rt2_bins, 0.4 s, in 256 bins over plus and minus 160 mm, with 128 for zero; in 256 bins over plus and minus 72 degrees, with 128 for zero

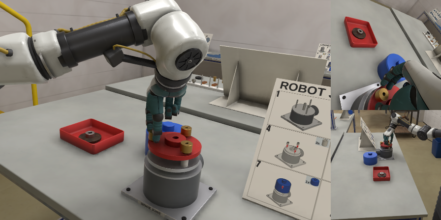R 496 -587 153, 0 0 -100, 71 70 0, 33, tips 15 23 124, 23 71 125, 6 71 125, -10 40 66, -21 39 60. Base. Camera 80 -902 387, 77 54 -33, 60 -80 8

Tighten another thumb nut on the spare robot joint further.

0 128 128 124 128 128 128 167 128 128 128 128 128 128 128 128 128 128 128 128 128 128 128 128 128 128
